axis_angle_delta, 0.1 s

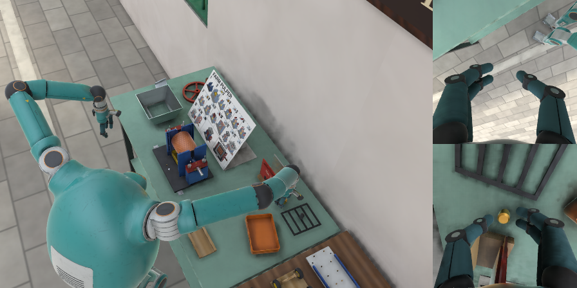R 549 -518 29, 8 -3 -100, -95 29 -9, 38, tips 0 -28 145, 12 27 147, -12 27 147. L 402 341 169, 0 0 -100, -90 -43 0, 39, tips 0 29 145, 12 -28 147, -12 -28 147. Base. Camera -465 -633 1581, 57 27 -77, 47 -88 4

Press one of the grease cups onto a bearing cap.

right position: 0.0 0.0 -0.6; rotation: -0.45 0.57 -0.69 0.1; gripper: 3.8; thumb: 0.0 0.0 0.0; index: 0.0 0.0 0.0; middle: 0.0 0.0 0.0
left position: 0.0 0.0 0.0; rotation: 0.25 0.97 0.01 0.1; gripper: 4.0; thumb: 0.0 0.0 0.0; index: 0.0 -0.1 0.0; middle: 0.0 0.0 0.0
base: 0.0 0.0 0.0
